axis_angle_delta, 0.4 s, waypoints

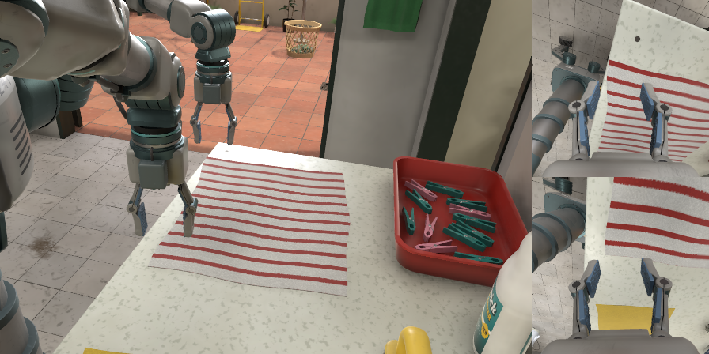R 259 141 71, 1 0 -100, 94 34 0, 56. L 194 460 63, 0 0 -100, 94 34 0, 56. Camera 544 -302 463, -25 82 -51, 95 32 5

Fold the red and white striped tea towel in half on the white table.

right position: -1.1 0.4 -3.2; rotation: 0.06 0.03 -1.00 8.6
left position: -0.3 0.0 -2.4; rotation: 0.02 0.01 -1.00 8.7
